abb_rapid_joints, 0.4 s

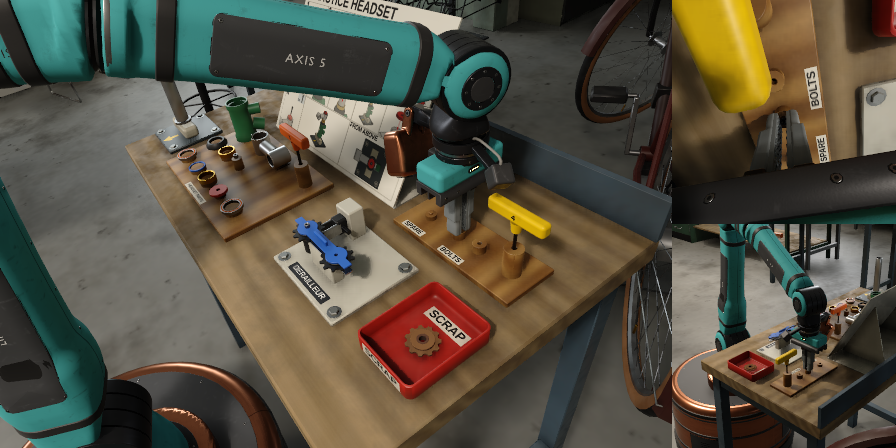R joints -5 3 109 0 67 -106, 663 49 836, 0 0 -100, -94 -35 0, 7. Camera 444 -429 1291, 7 77 -64, 96 -22 -15
MoveAbsJ [-4.6,3.1,109.5,0.0,67.2,-105.9], vmax, fine, tool0;
g_MoveTo 7.0;

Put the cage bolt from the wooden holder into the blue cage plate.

MoveAbsJ [-4.7,-0.4,109.2,-0.1,71.1,-114.4], vmax, fine, tool0;
g_MoveTo 0.0;
